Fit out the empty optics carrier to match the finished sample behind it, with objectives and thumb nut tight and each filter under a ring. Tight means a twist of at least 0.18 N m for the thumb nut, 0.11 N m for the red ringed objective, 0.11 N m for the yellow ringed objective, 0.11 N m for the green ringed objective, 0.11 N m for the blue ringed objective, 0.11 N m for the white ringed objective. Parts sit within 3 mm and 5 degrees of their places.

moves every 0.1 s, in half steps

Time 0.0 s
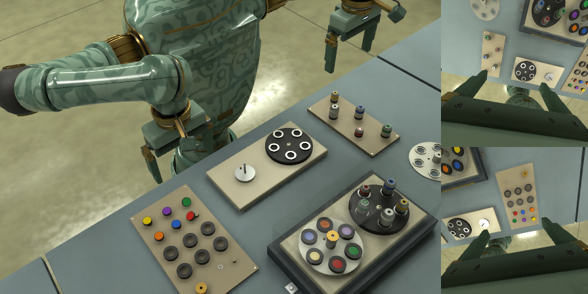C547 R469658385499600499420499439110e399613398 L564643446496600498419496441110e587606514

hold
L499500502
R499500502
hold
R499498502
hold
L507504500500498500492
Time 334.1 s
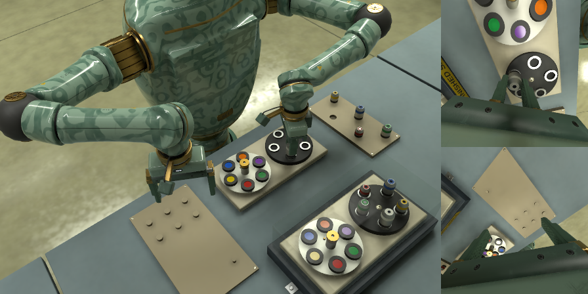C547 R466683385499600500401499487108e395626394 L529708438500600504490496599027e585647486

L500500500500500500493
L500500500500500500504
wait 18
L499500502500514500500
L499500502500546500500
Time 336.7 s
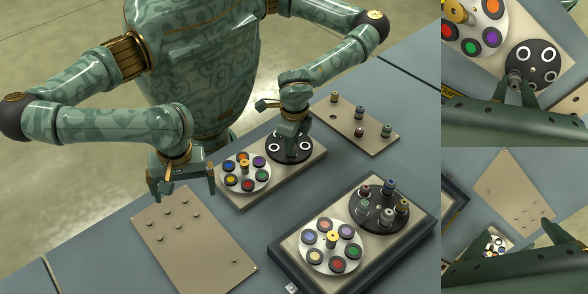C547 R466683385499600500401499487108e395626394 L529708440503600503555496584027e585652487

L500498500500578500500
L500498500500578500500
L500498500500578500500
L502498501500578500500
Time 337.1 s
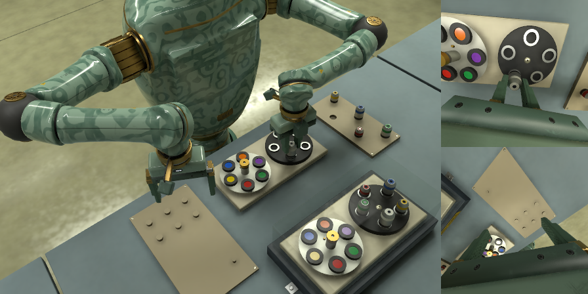C547 R466683385499600500401499487108e395626394 L530708441504600501592496539027e585657487

L502498501500578500500
L499498502500580500500
L499498502500580500500
L499498502500578500500
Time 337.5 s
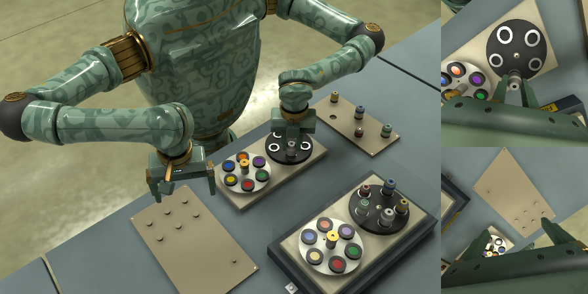C547 R466683385499600500401499487108e395626394 L531708442504600498598496480027e584662488

L499498502500578500500
L499498502500580500500
L499498502500580500500
L499498502500578500500
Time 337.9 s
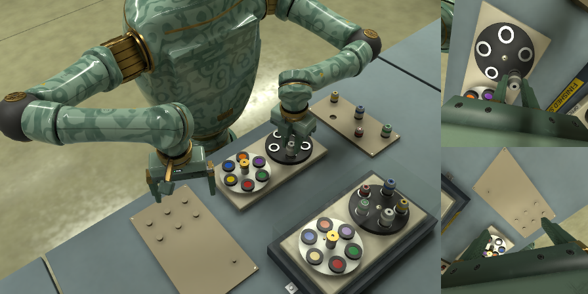C547 R466683385499600500401499487108e395626394 L533708441502600497570496428027e583667488

L499498502500578500500
L499498502500578500500
L499498502500578500500
L499498502500564500500
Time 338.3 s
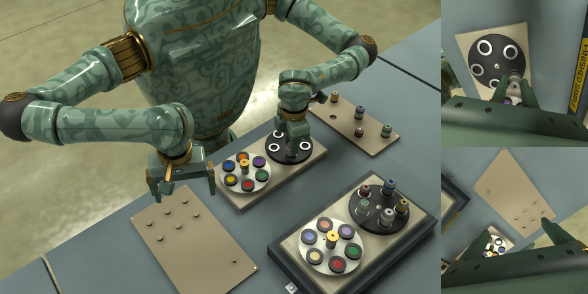C547 R466683385499600500401499487108e395626394 L534708440500600496519496402027e582671488

L499498502500534500500
hold
hold
L499498502500500500515
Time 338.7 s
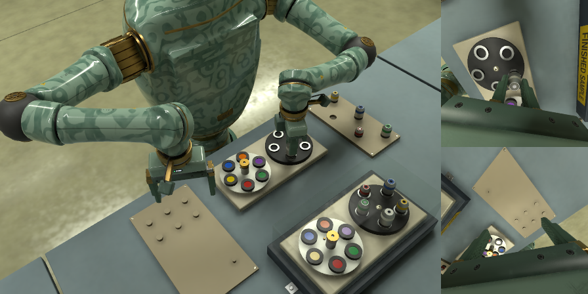C547 R466683385499600500401499487108e395626394 L534708440500600496510496401032e581673489

hold
hold
L500500500
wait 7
L499500502500488500500
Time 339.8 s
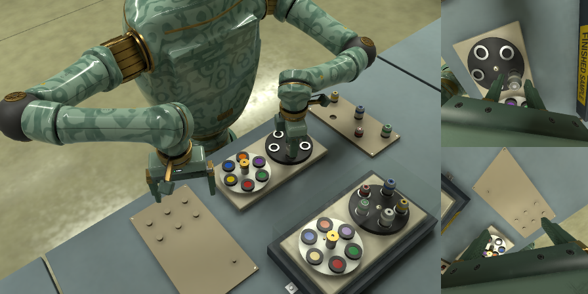C547 R466683385499600500401499487108e395626394 L534708440500600496510496401042e581672488

L499500502500464500500
L502498501500446500500
L500498500500440500500
L500498500500438500500
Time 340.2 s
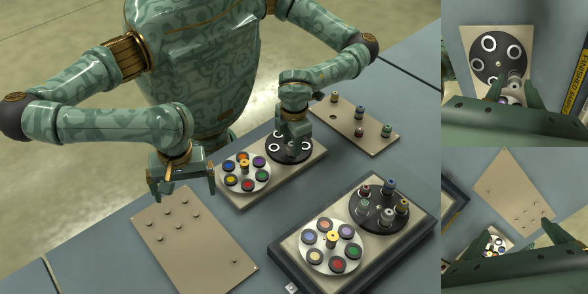C547 R466683385499600500401499487108e395626394 L533708441501600496544496410042e582669488

L499498502500438500500
L499500502500438500500
L500500500500440500500
L502498501500440500500
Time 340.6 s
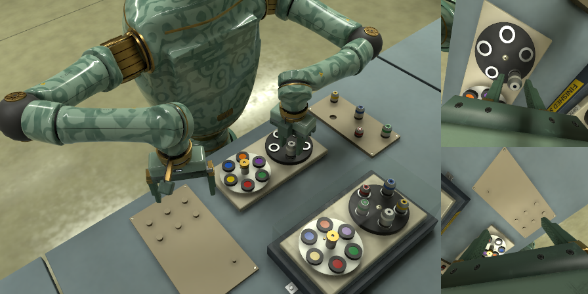C547 R466683385499600500401499487108e395626394 L532708441503600498579496439042e584664488

L502498501500438500500
L499498502500438500500
L500498500500440500500
L500500500500440500500
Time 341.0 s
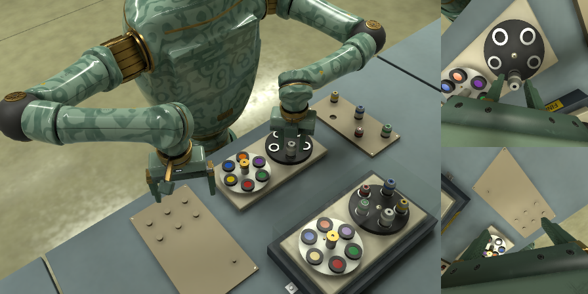C547 R466683385499600500401499487108e395626394 L531708442504600499598496482042e585659487

L499500502500438500500
L499498502500440500500
L497498501500440500500
L498498499500438500500
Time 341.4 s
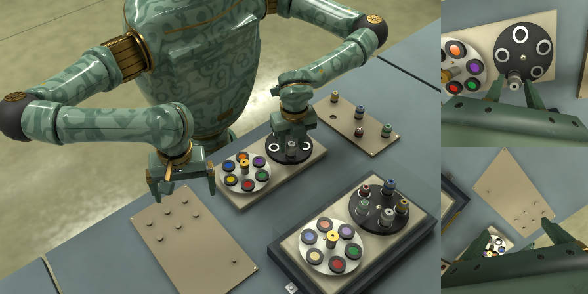C547 R466683385499600500401499487108e395626394 L530708441504600501596496528042e585655487

L499500502500440500500
L499498502500440500500
L499498502500440500500
L500498500500438500500
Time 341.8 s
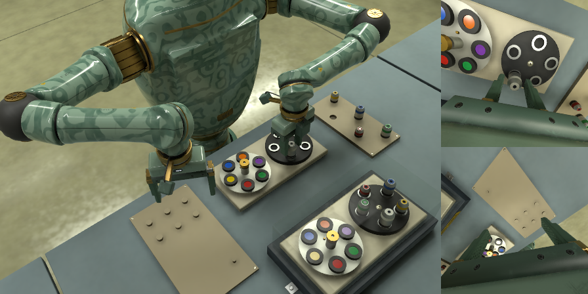C547 R466683385499600500401499487108e395626394 L529708440503600502573496568042e585651487

L500500500500438500500
L500498500500440500500
L499500502500440500500
L499498502500440500500
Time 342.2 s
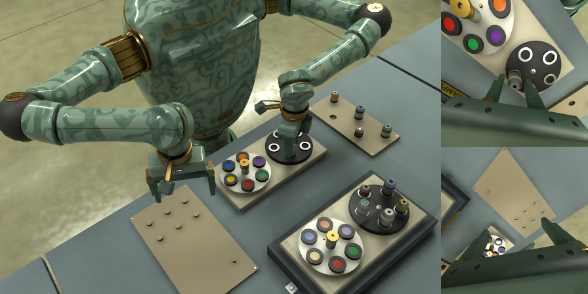C547 R466683385499600500401499487108e395626394 L529708439502600503535496594042e585646486

L501498503500440500500
L502498501500440500500
L500500500500450500500
L500500500500474500500
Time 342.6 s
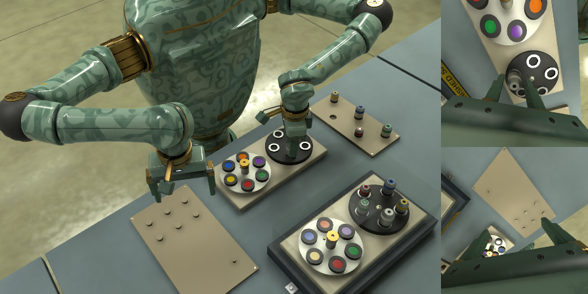C547 R466683385499600500401499487108e395626394 L529708438500600504493496600042e585643486

hold
L499498502
hold
hold
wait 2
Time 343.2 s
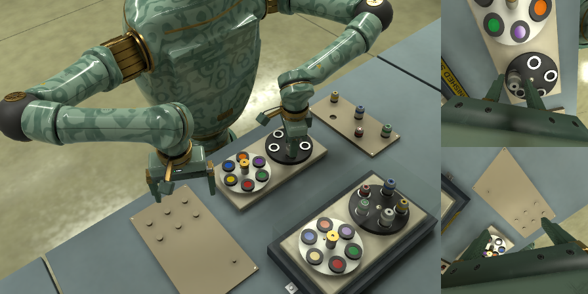C547 R466683385499600500401499487108e395626394 L529708438500600504490496599042e585642486

L500500500500500500493
hold
L499500502500500500493
hold
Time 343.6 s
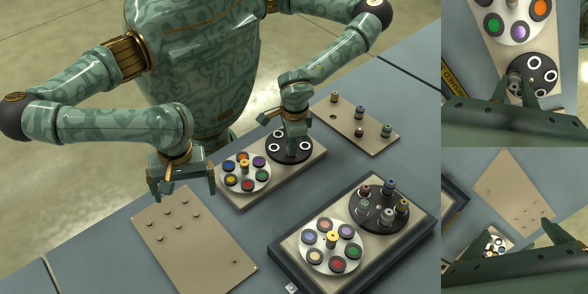C547 R466683385499600500401499487108e395626394 L529708438500600504490496599028e585642486

L500498500500500500493
hold
L499498502500500500493
L499498502500500500504
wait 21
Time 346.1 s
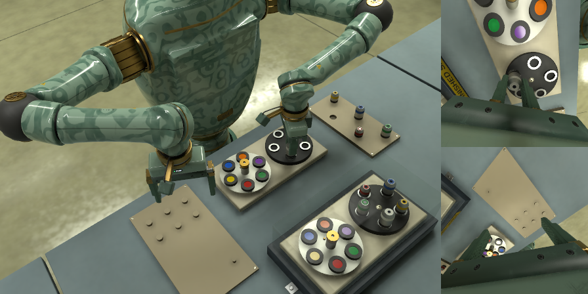C547 R466683385499600500401499487108e395626394 L529708438500600504490496599027e585642486

L499498502500516500500
L499498502500546500500
L499498502500570500500
L502498501500578500500
